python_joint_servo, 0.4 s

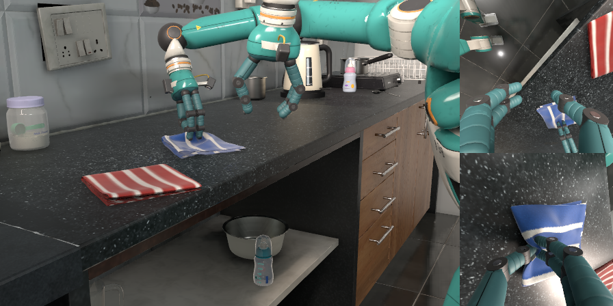R joints 94 87 -77 70 -56 86 75, 519 -428 864, -12 38 -92, -26 88 40, 0, tips 0 -7 146, 12 6 147, -12 4 147. L joints 129 27 -77 91 -79 76 84, 425 -155 957, 6 -23 -97, 99 -14 9, 46, tips 0 32 146, 12 -31 146, -12 -31 147. Torso joints 394. Camera 682 699 1078, -21 -95 -22, -98 22 -1
right.servo_j([1.636, 1.514, -1.342, 1.219, -0.975, 1.503, 1.311])
right.gripper.move(0.000)
right.move_thumb(0.000, -0.007, 0.146)
right.move_index(0.012, 0.006, 0.147)
right.move_middle(-0.012, 0.004, 0.147)
left.servo_j([2.247, 0.470, -1.350, 1.590, -1.382, 1.323, 1.464])
left.gripper.move(0.046)
left.move_thumb(0.000, 0.032, 0.146)
left.move_index(0.012, -0.031, 0.146)
left.move_middle(-0.012, -0.031, 0.147)
torso.move(0.394)

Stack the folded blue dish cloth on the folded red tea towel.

right.servo_j([1.629, 1.509, -1.344, 1.215, -0.974, 1.498, 1.308])
right.move_thumb(0.000, 0.025, 0.124)
right.move_index(0.012, -0.021, 0.132)
right.move_middle(-0.012, -0.022, 0.132)
left.servo_j([2.260, 0.224, -1.392, 1.310, -1.428, 1.217, 1.948])
left.move_thumb(0.000, 0.032, 0.145)
left.move_middle(-0.012, -0.031, 0.146)
torso.move(0.397)
